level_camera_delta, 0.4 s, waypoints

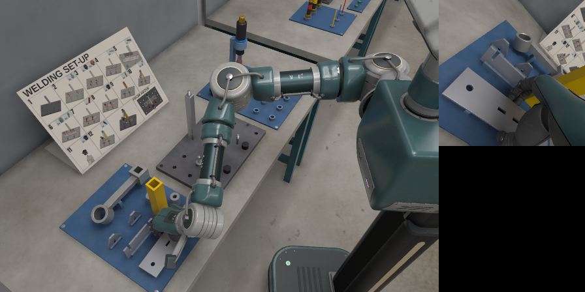R -123 842 403, 3 100 8, -87 -2 50, 50, tips 15 14 124, 24 79 126, 6 79 125, -10 41 56, -22 42 51. Base. Camera 860, 0 76 65, 100 -1 0

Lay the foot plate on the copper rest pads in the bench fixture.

R540470520500500500486t503530493i499484498m500485497r500501499l500500500 B500500500
